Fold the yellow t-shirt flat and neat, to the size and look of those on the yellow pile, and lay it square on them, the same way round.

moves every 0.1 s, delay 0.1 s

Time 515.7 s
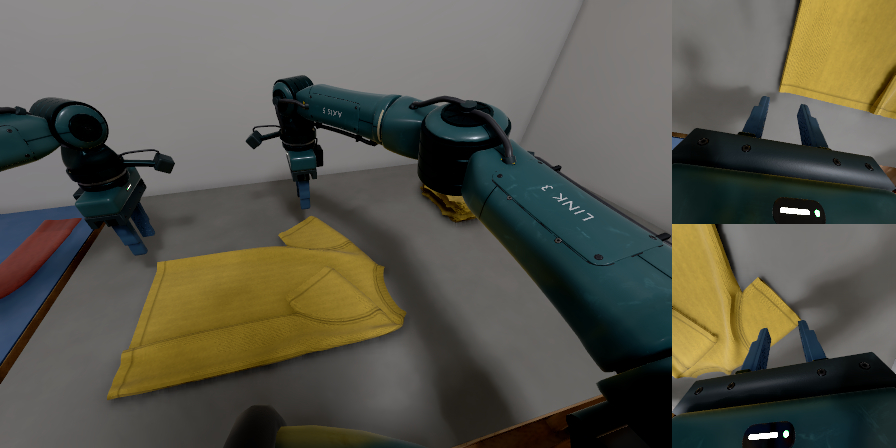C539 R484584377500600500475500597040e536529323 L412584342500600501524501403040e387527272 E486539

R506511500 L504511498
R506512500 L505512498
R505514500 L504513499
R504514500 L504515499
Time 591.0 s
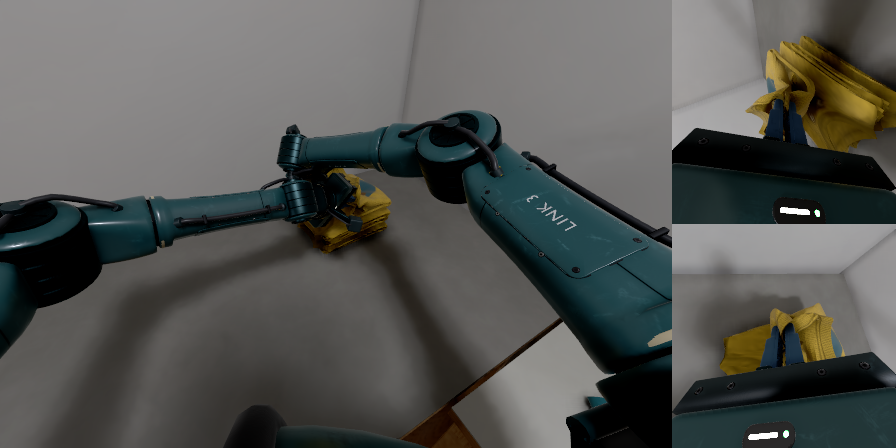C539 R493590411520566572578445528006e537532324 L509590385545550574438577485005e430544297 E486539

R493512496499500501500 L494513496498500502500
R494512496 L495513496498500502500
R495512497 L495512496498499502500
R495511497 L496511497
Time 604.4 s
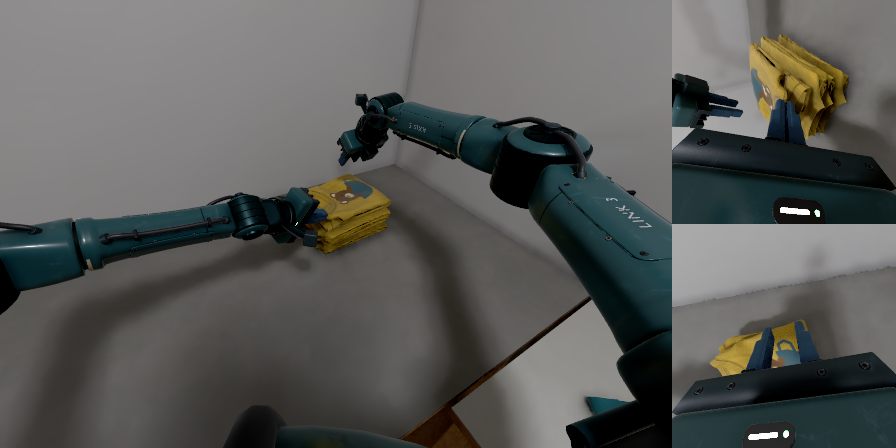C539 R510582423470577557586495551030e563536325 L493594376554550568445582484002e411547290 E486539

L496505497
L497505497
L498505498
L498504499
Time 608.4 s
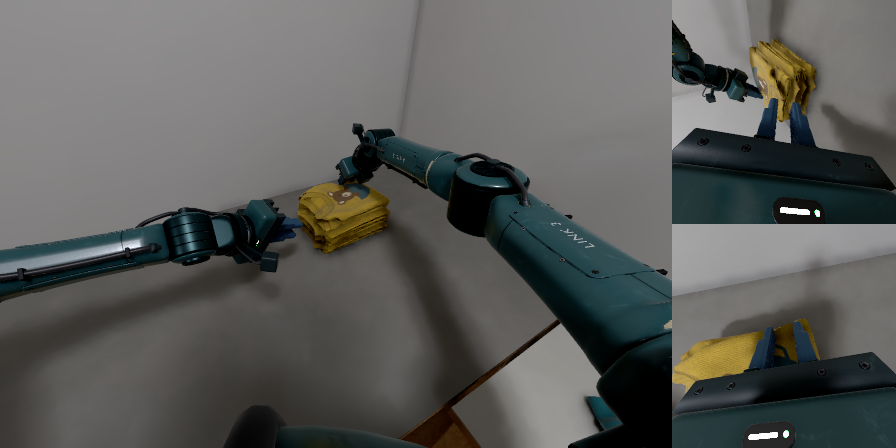C539 R510600427470576557586495551026e551548325 L480588358554550568445582484018e391546277 E486539

hold
hold
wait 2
R500504500
hold
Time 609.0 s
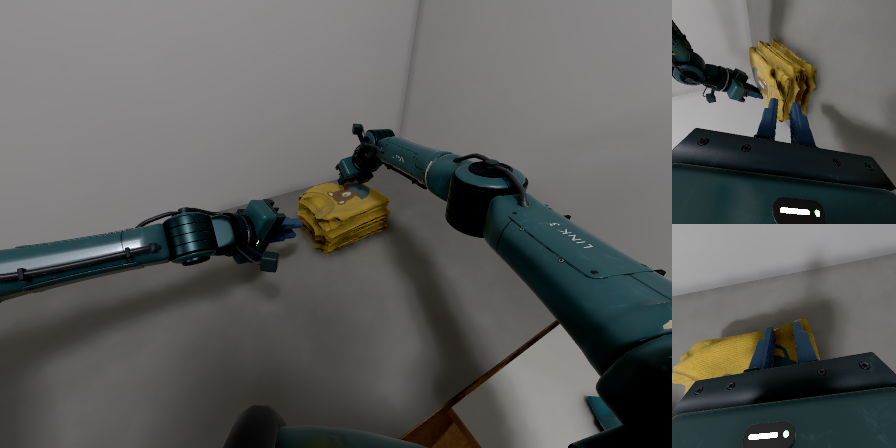C539 R510600427470576557586495551026e550548325 L480588358554550568445582484018e391546277 E486539

hold
hold
R501494499
R502487497
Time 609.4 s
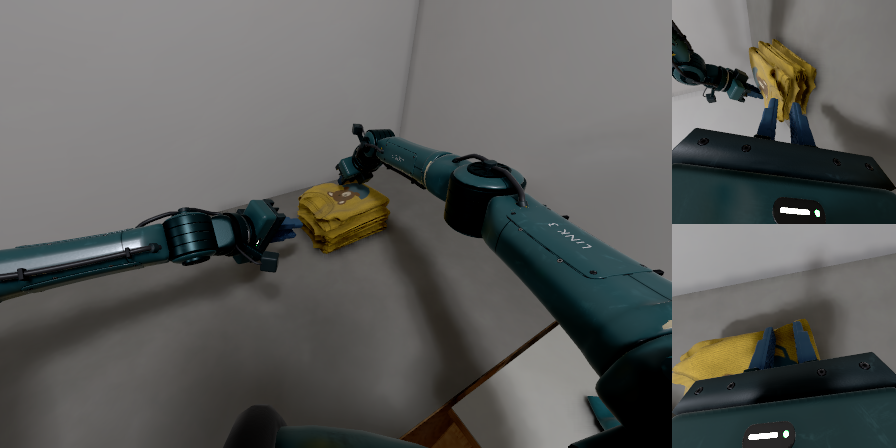C539 R510599427470576557586495551026e551547325 L480588358554550568445582484018e391546277 E486539

R505483492499500499500
R508483487498500499500
R512487482497500499500
R514494478497500499500
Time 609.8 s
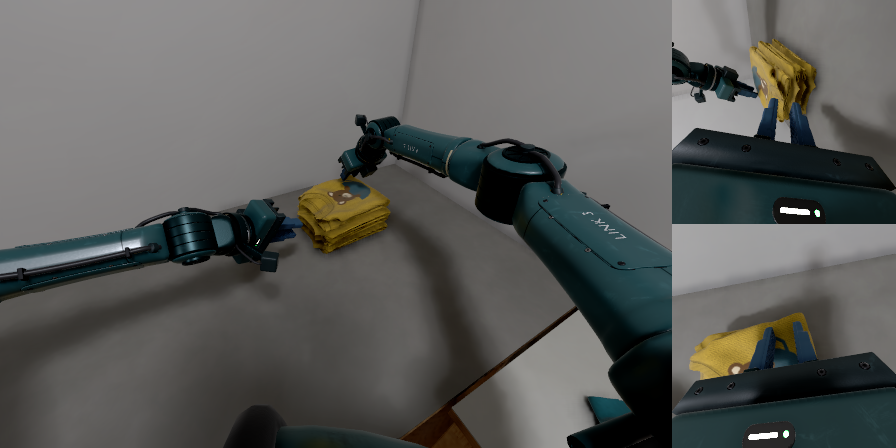C539 R513593422471578555586495551026e564541325 L480588358554550568445582484018e391546277 E486539

R515502477497500498500
R513508479497500499500
R509515485497500499500
R505518492
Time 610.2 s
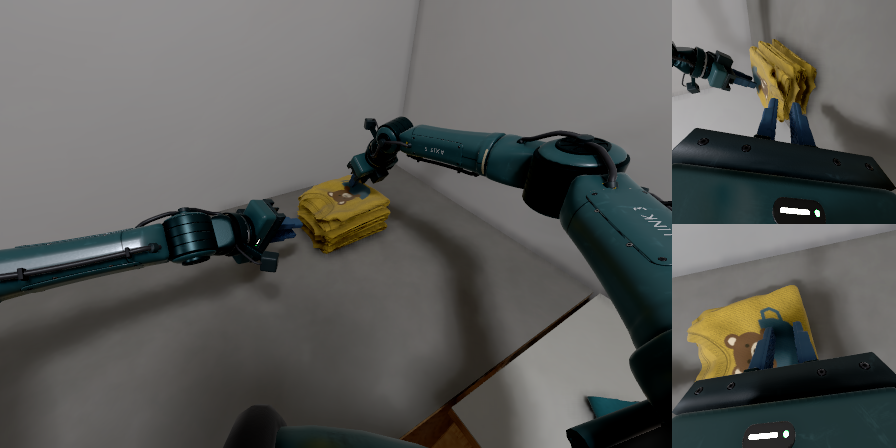C539 R518595414473580553586496551026e574539324 L480588358554550568445582484018e391546277 E486539

R501516496
R500511499
R500506500
hold
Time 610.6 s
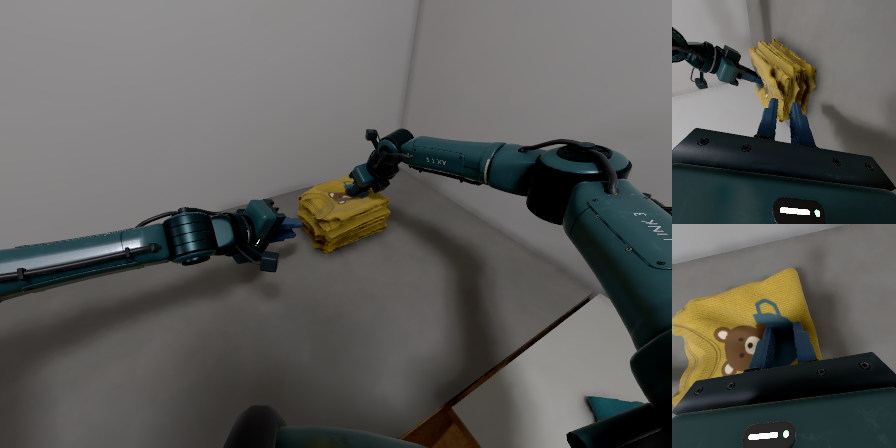C539 R518600413473581552586496551026e575542323 L480588358554550568445582484018e391546277 E486539

R501495499
R502486497
R504481493498500499500
R508482488497500498500
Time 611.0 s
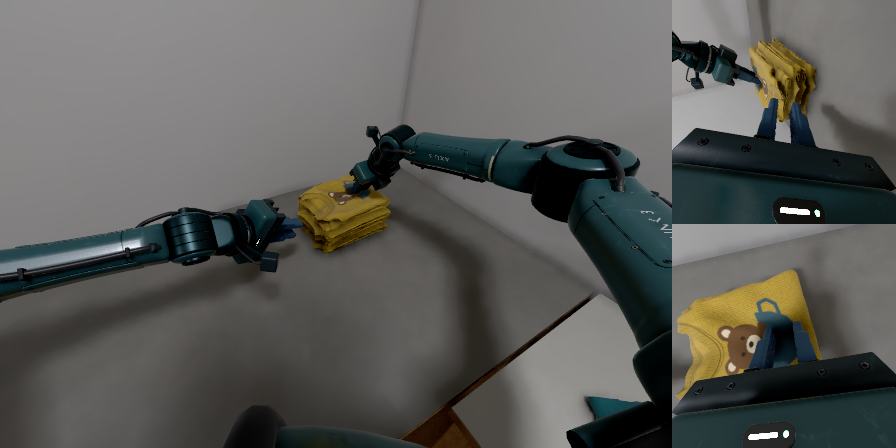C539 R519596411473582551586496551026e578539323 L480588358554550568445582484018e391546277 E486539

R511488482496499498500
R514495479496499498500
R514502478496500498500
R512508480496500498500
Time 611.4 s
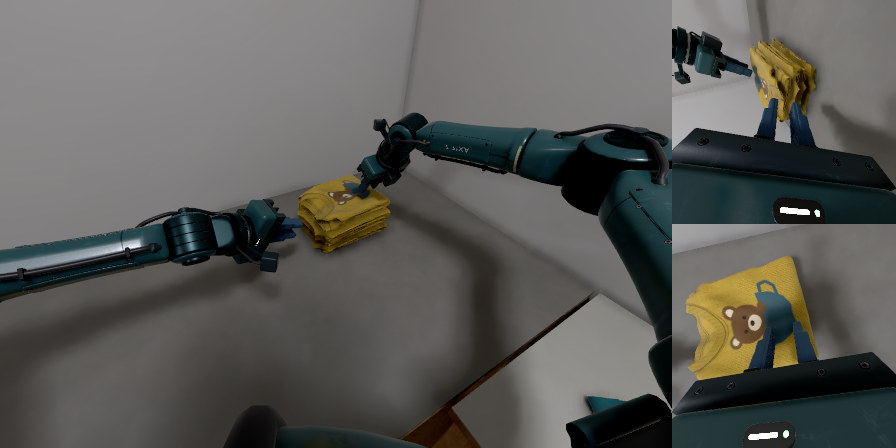C539 R525593403475585546585496552026e586536320 L480588358554550568445582484018e391546277 E486539

R508515486497500499500
R505519492498500499500
R503517496
R500511499
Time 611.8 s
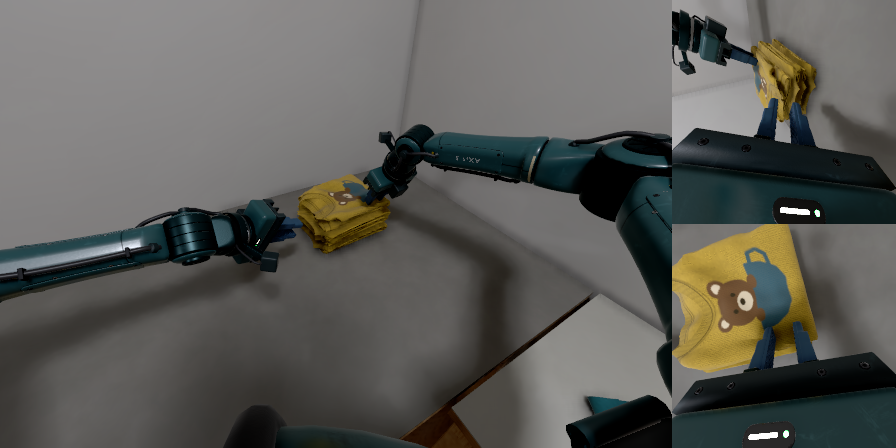C539 R527599398477587544585497552026e588538318 L480588358554550568445582484018e391546277 E486539

R500506500
R500505500
hold
R500502500
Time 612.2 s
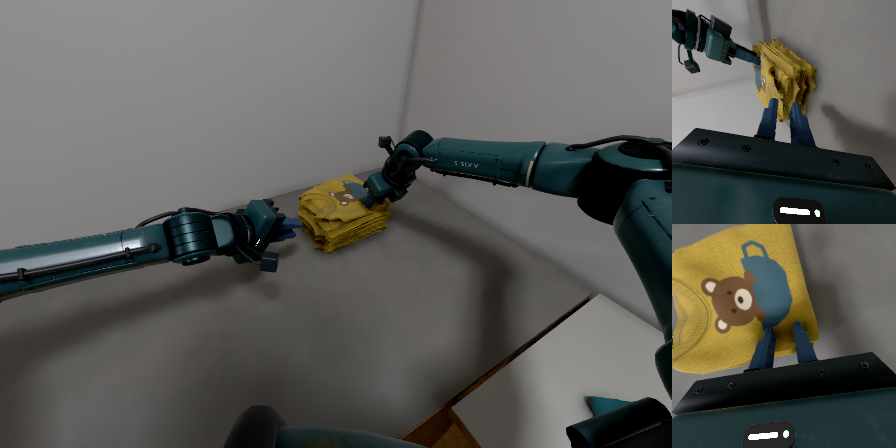C539 R527601399476587544585497552026e588538319 L480588358554550568445582484018e391546277 E486539

R501496500
R500489499499500500509
R495482496500500500500e500489500
R488477492500500500515e498484500
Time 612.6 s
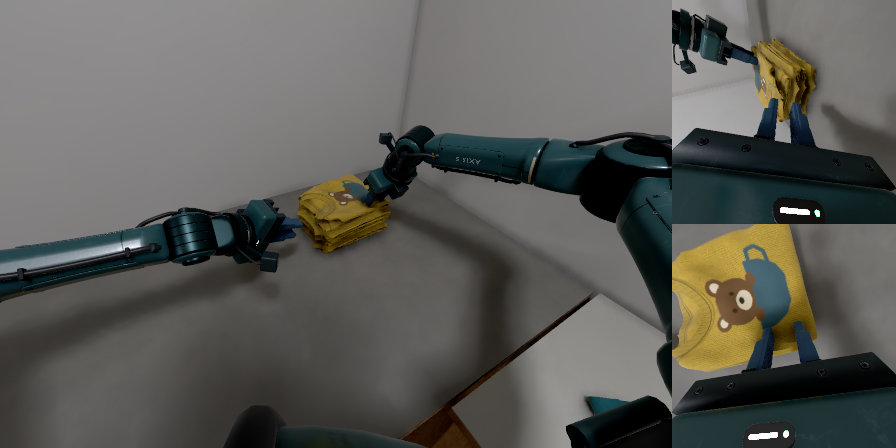C539 R526597398476587544585497552035e589536318 L480588358554550568445582484018e391546277 E486539

R480478487e497486500
R474483482500500500506
R471489480
R472495481
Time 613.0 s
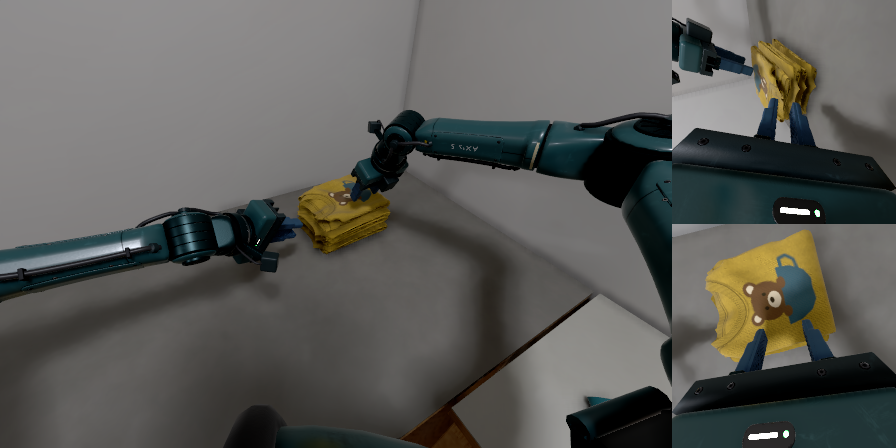C539 R516589391476587544585497552050e586531319 L480588358554550568445582484018e391546277 E486539

R476501485
R483504490
R491504495
R497501499
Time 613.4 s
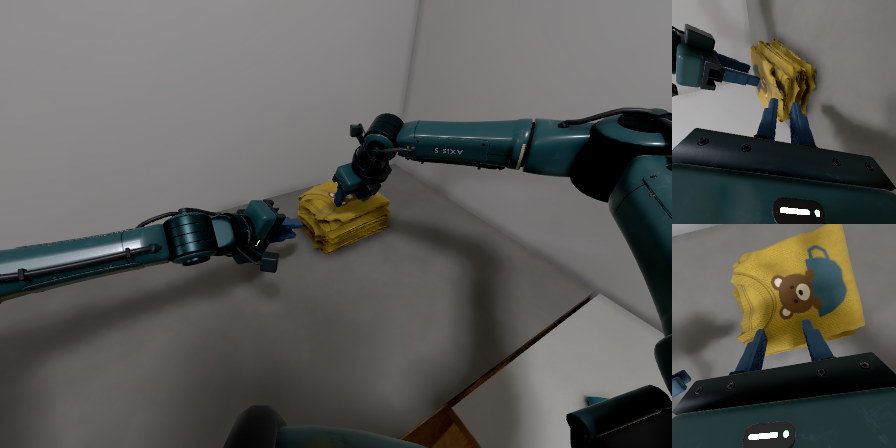C539 R509590386477587544585497552050e583531320 L480588358554550568445582484018e391546277 E486539

hold
R500500500
R500499500 L499500499
R500494500 L496498496500500501500
R500491499 L493496493499500501510
R499501497500500499500 L490494490499500502500
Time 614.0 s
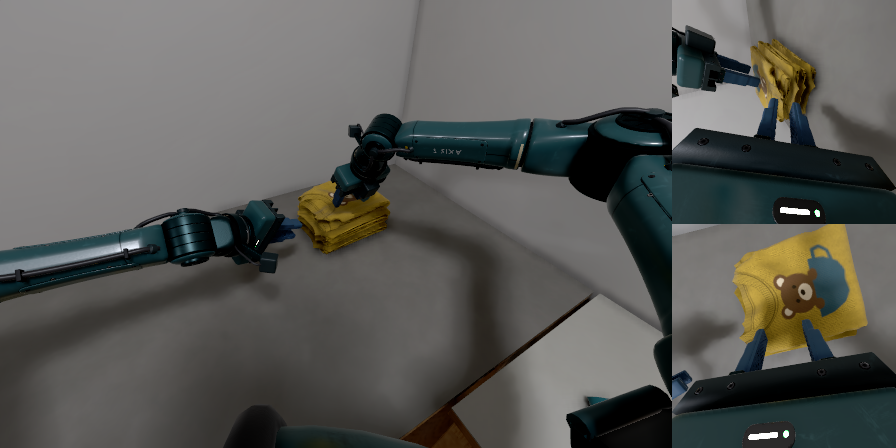C539 R509589386476587544585497552050e583531320 L480588357554550568444582484018e391546276 E486539

R498513496499500499500 L489494488499500502514
R497512494 L488493488499500502500
R496503493499500499500 L487493487499500502512
R496502492499500499500 L486492485498500502500
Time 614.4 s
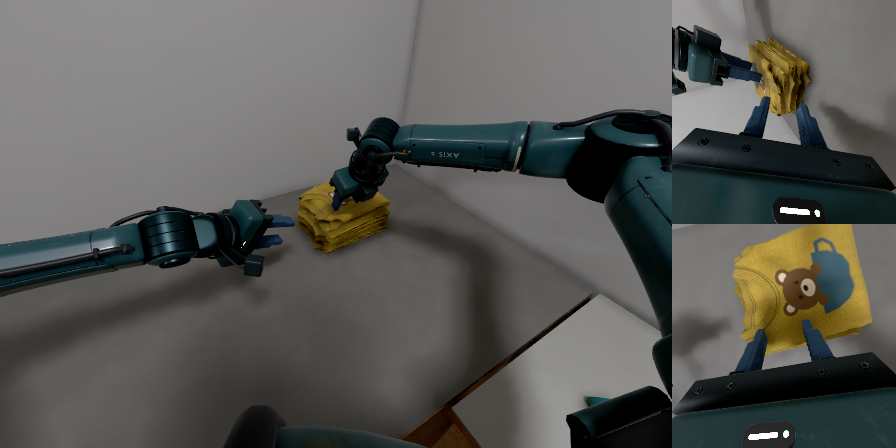C539 R508591384477587543585497552050e583531320 L474585352552553567442580483043e385541271 E486539

R496508493499500499500 L485492484498500502512
R498515495 L484491483498500503500e487484483
R499519497499500500500 L484491482498500503511e490483484
R499516498e498505501 L484491482498499503500
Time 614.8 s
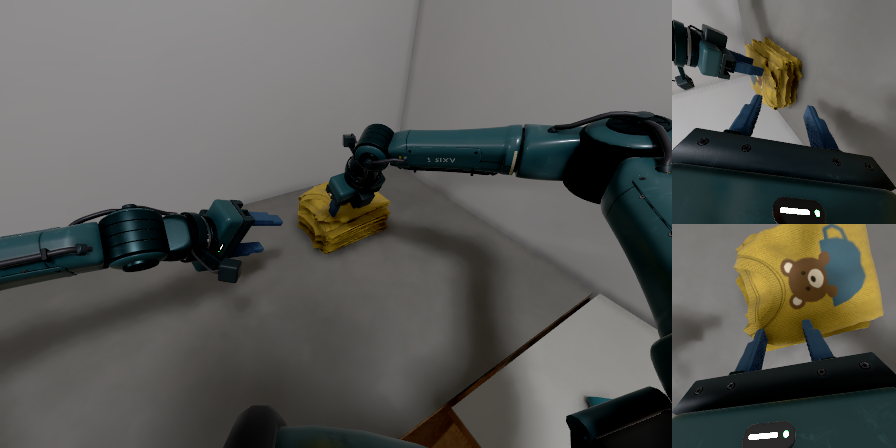C539 R506596382478588542585496552050e582533321 L468581345550556566439577480064e380535264 E486539

R500511500e498502501 L483492482498499503511
R500505501 L483491481498500503500
L483492480497500504512
R500493501 L483491481497499504500
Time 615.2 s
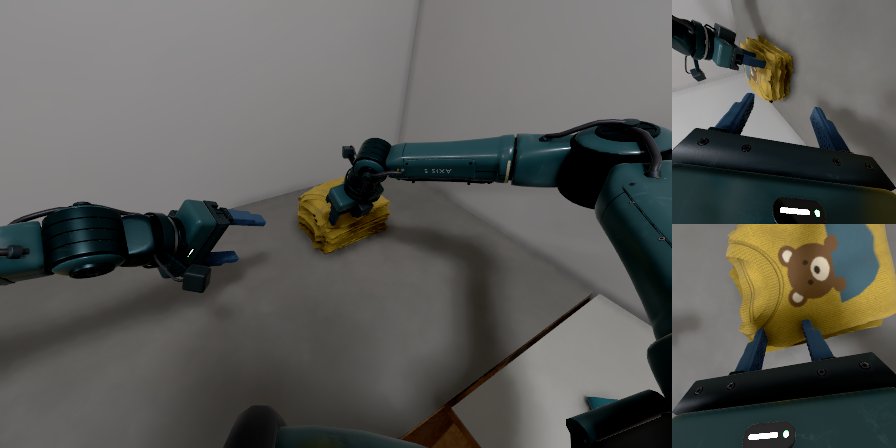C539 R506600382478588541585497552050e581534321 L460578337547560565436574478084e375531256 E486539

R500483503501500500500 L482491481497499504512
R498479510502500501500 L483492480497499503500
R497482517503500501500 L483492480497500503511
R496489525504500502500 L484492481497500504500
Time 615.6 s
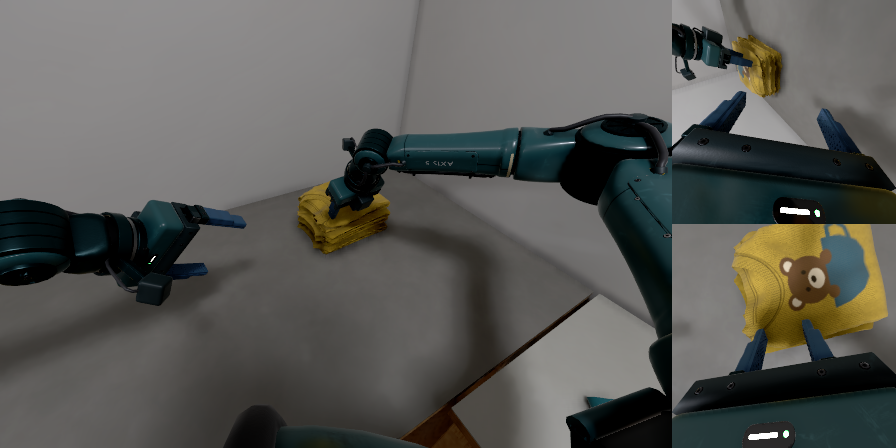C539 R506594385477587543585496552050e580532321 L453574328543565563433570474105e371528246 E486539

R495495530504500503500 L484492482497499504500
R495503531504500503500 L485493482497499504500
R496508529505500503500 L485493483497500503500
R497514520504500502500 L486494484498500503500
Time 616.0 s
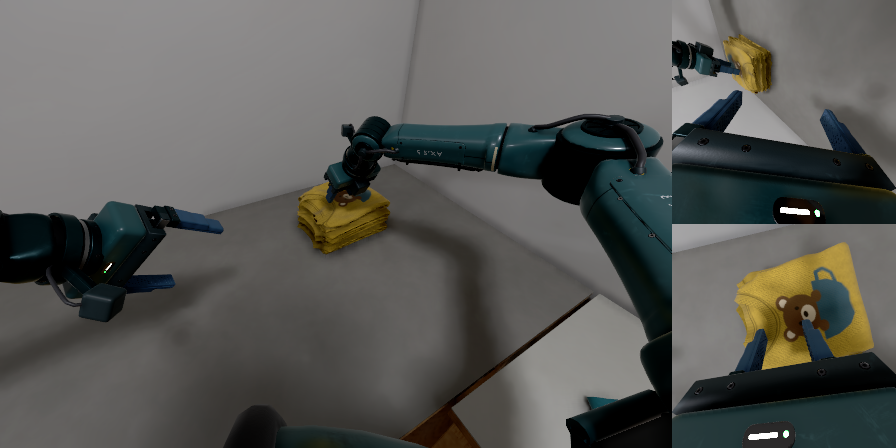C539 R504592397474584548585497552050e575535323 L446570320539570560429564471110e369527236 E486539

R498516512 L487494484498499503500
R499514505501500500500 L488495485497499503500
R500510501501500500500 L490495487497500503500
R500506500 L491496489498500503500
